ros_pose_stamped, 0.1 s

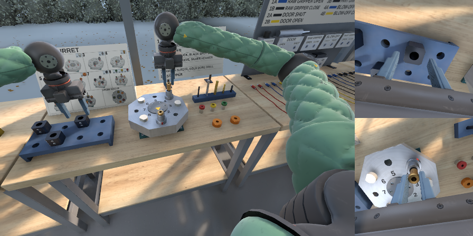R 691 -245 157, 1 0 -100, -22 -97 0, 22. L 698 134 102, 0 0 -100, -16 -99 0, 58. Base. Camera 139 -36 458, 69 -31 -66, -41 -91 0
right_pose: {position: {x: 0.6913, y: -0.2454, z: 0.1574}, orientation: {x: -0.994, y: 0.113, z: -0.004, w: 0.000}}
right_gripper: {position: 0.0221}
left_pose: {position: {x: 0.6984, y: 0.1344, z: 0.1021}, orientation: {x: 0.997, y: -0.080, z: -0.001, w: 0.002}}
left_gripper: {position: 0.0578}
base: {forward: 0.0000, left: 0.0000, turn_left: 0.000}

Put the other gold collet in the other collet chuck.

right_pose: {position: {x: 0.6917, y: -0.2451, z: 0.1518}, orientation: {x: -0.994, y: 0.113, z: -0.004, w: 0.000}}
right_gripper: {position: 0.0000}
left_pose: {position: {x: 0.6982, y: 0.1343, z: 0.1023}, orientation: {x: 0.997, y: -0.080, z: -0.001, w: 0.002}}
base: {forward: 0.0000, left: -0.0001, turn_left: -0.001}
